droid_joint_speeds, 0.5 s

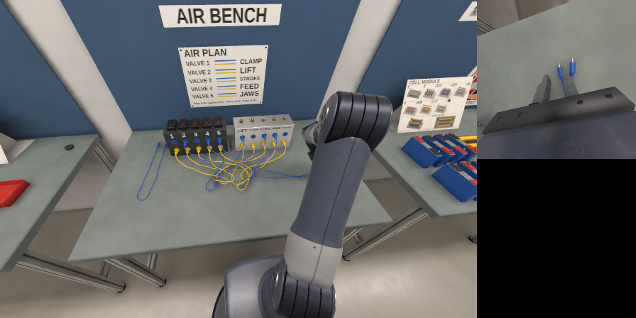R joints 24 42 83 -38 47 89, 504 -305 68, 2 -50 -86, -100 -3 -1, 26. Torso joints 480. Base. Camera 21 144 657, 69 -8 -72, -11 -99 0

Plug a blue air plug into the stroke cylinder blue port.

[0.04, 0.02, -0.01, 0.00, -0.01, 0.02, 0.76, 0.000, 0.000, 0.000, 0.000]
